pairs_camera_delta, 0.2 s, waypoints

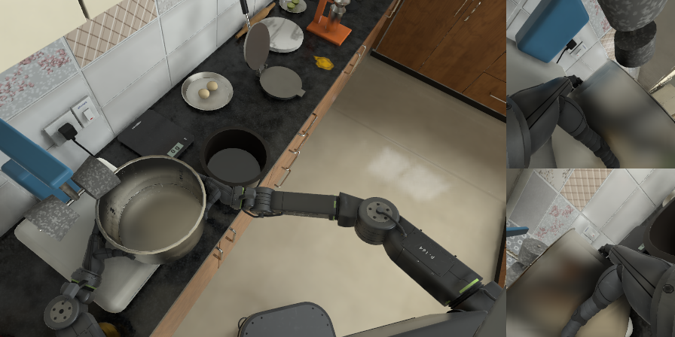R -170 77 776, -86 38 -35, -50 -77 40, 81, tips 17 -32 88, 18 110 90, 4 110 91, -11 111 88, -26 105 71. L -314 152 718, 82 -47 33, 57 73 -38, 81, tips 16 31 89, 19 -110 90, 4 -111 90, -10 -111 88, -26 -105 70. Camera 906, 11 -48 -87

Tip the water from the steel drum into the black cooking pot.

R: position x=-12 y=+10 z=-9 rotation rx=-0.7 ry=-0.1 rz=-0.7 thumb thumb_x=+1 thumb_y=+16 thumb_z=+11 index index_x=+0 index_y=-3 index_z=+2 middle middle_x=+1 middle_y=-25 middle_z=+8 ring ring_x=+0 ring_y=-1 ring_z=+0 little little_x=+0 little_y=+0 little_z=-1 | L: position x=+14 y=-3 z=+2 rotation rx=-0.3 ry=+1.6 rz=+2.2 thumb thumb_x=+1 thumb_y=-10 thumb_z=+7 index index_x=+1 index_y=+15 index_z=+9 middle middle_x=+1 middle_y=+28 middle_z=+9 ring ring_x=+1 ring_y=+1 ring_z=+1 little little_x=+0 little_y=+0 little_z=+0
